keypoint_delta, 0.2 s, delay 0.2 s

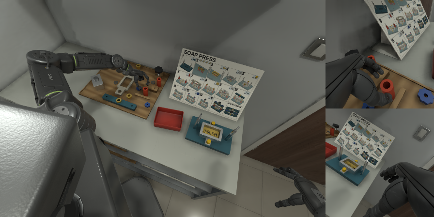R 375 503 53, -21 96 19, 31 -12 94, 81, tips 13 -10 103, 18 89 104, 3 90 105, -11 90 102, -24 88 86. L -87 662 595, 28 89 -36, -79 0 -61, 42, tips 12 -13 105, 20 -67 106, 6 -67 106, -8 -34 55, -18 -33 50. Base. Camera 753, 3 83 55, 100 -4 0

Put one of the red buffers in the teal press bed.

R500500500t500500500 L499502501497499497504499503t500500500i500500500m500500500r500500500l500500499 B500500500
